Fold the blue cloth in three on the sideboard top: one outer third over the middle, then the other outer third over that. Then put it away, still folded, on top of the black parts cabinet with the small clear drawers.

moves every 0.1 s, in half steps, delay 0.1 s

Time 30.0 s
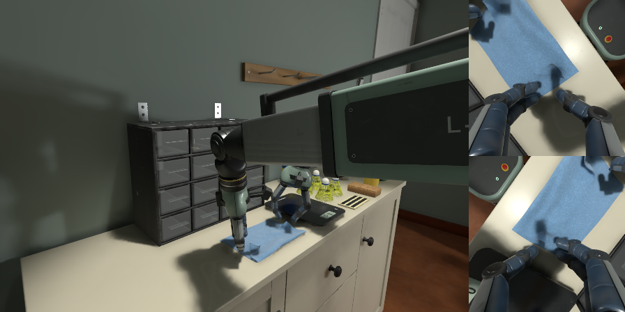C512 R538580419479597491403480513027t500478646i512522647m488522647e566515405 L504580387511597520503520402028t500523645i512478646m488479646e510516354

R476476509513392496500 L492476524497606514500
R474482511513392496500 L491482525497606514500
R471490511514392498500 L491490528497606514500
R470496512514392498500 L488496531497606514500
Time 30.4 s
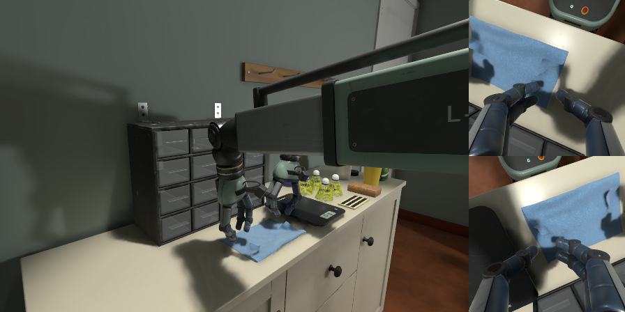C512 R534576421488599488414484451027t500478646i512522647m488522647e558512409 L502576391512599511444516419028t500523645i512478646m488479646e507512362

R470500512516392496500 L489500532497606514500
R470502512516394496500 L489502532498604513500
R471502511513402496500 L492502530498594513500
R476502509511416497500 L494502525500582511500
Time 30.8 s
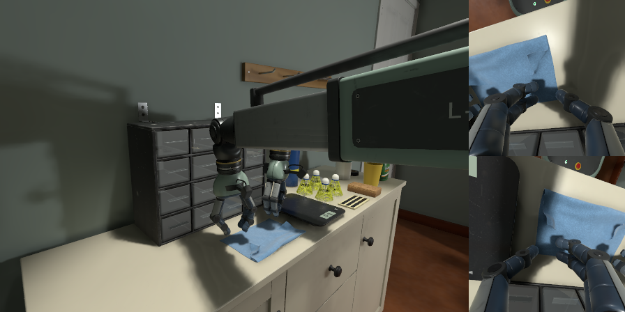C512 R530576423496600492454491412027t500478646i512522647m488522647e550512410 L500576396509600503408510461028t500523645i512478646m488479646e507512371

R480500505509434497500 L495500518498564510500
R486500502507452499500 L497500514498546507500
R491498503 L498498507498528504500
hold
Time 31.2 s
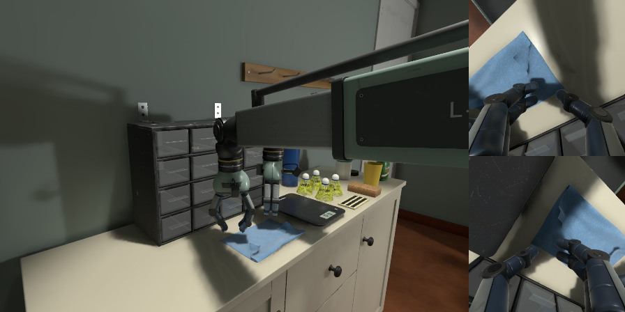C512 R527577424499600495488495401027t500478646i512522647m488522647e545512409 L499577399505600500400505494028t500523645i512478646m488479646e508512376

hold
R500498500500498500500
hold
hold
hold
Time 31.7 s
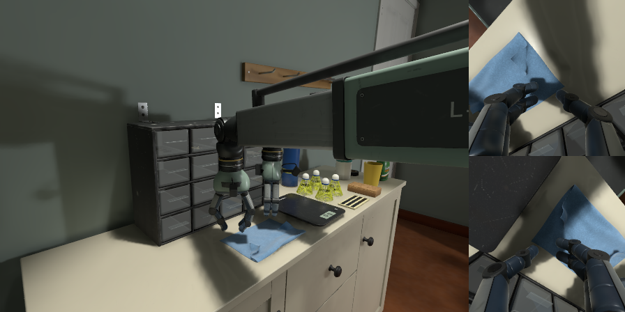C512 R527576425500600496491496400027t500478646i512522647m488522647e544512409 L499577399504600500400504498028t500523645i512478646m488479646e508512377

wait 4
R499508499 L500506500
R500526500500502500500 L499522501
R500540500 L497536503501502499500
R500546500 L497542503
R500542500 L497536503
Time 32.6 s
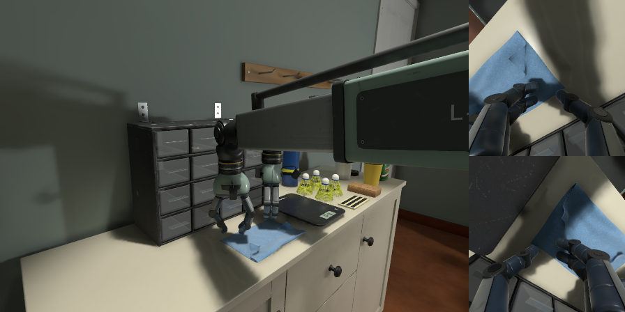C512 R527580424500600496491496401027t500478646i512522647m488522647e544515409 L499579399504600500400504498028t500523645i512478646m488479646e508514377

R501530499 L499526501
R500520500 L500516500
R501514499 L500510500
R500512497t500501500i500498500m500498500 L503508500t500499500i500501500m500501500
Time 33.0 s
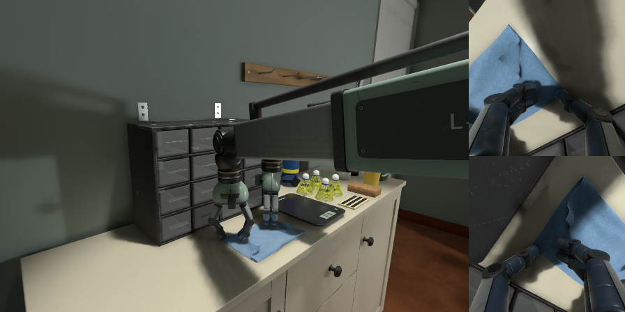C512 R527584425500600496490496401026t500478645i512522647m488522647e544519409 L499584399505600500400505499028t500523645i512478646m488479646e507519377

R499508493t500504499i500496499m500496499 L506506500t500496499i500504499m500503499
R499508490t500507498i500494498m500494498 L508506500t500496500i500505500m500505500
R499506487t500507498i500494498m500494498 L511506500t500497501
R499506487t500505499 L511504500t500493501i500504500m500504500
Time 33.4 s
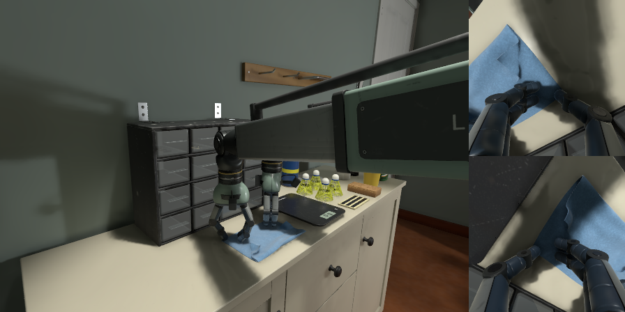C512 R527585424499600497490497401019t500482643i512519646m488519646e544519409 L499585399504600501400504499022t500520644i512481646m488481646e508519377

R499504487i500497500m500497500 L511504500t500498501i500504500m500504500
R500504489t500502500i500498500m500498500 L511504500t500497501i500504500m500504500
R500506489i500498500m500498500 L513504499t500497501i500504501m500504501
R500506489t500502500m500498500 L513504499i500504500m500504500
